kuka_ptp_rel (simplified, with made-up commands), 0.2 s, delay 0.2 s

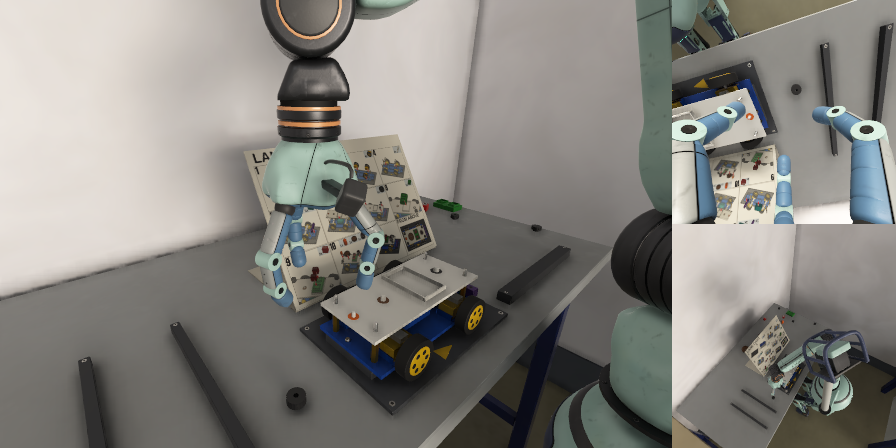R joints -53 1 111 -10 61 12, 245 301 173, 1 1 -100, 71 70 1, 83, tips 0 -57 147, 39 22 147, -40 23 147. Torso joints 165. Base. Camera -20 488 360, 71 -60 -37, -64 -77 0

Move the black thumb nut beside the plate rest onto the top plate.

PTP_REL {A1 -0.19, A2 3.50, A3 1.45, A4 -0.62, A5 -4.74, A6 -19.73}
GRIP(50.0)
SET_thumb({thumb_x 0.0, thumb_y 8.1, thumb_z 0.0})
SET_index({index_x -2.7, index_y -1.8, index_z 0.1})
SET_middle({middle_x 3.4, middle_y -1.7, middle_z 0.0})
